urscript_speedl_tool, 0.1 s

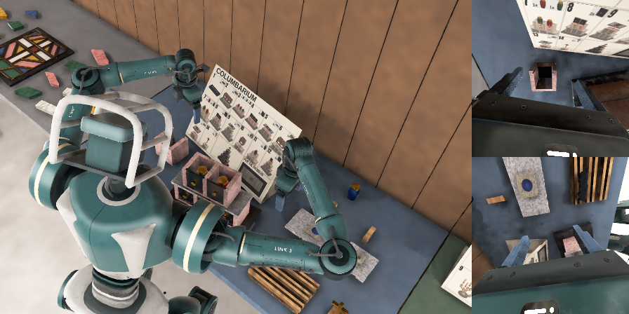R 201 1122 825, 0 100 0, -61 0 -79, 86. L -118 1117 1176, 0 100 1, 57 0 -82, 104. Base. Camera 1308, 3 75 66, 100 -4 0

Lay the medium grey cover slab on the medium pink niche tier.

speedl(in_tool([0.120, -0.051, 0.110, 0.03, 0.04, 0.08]), a=5) # right
rq_move(40) # right
speedl(in_tool([0.000, 0.000, 0.000, 0.00, 0.00, 0.00]), a=5) # left
rq_move(14) # left
set_base([0.000, 0.000, 0.00])
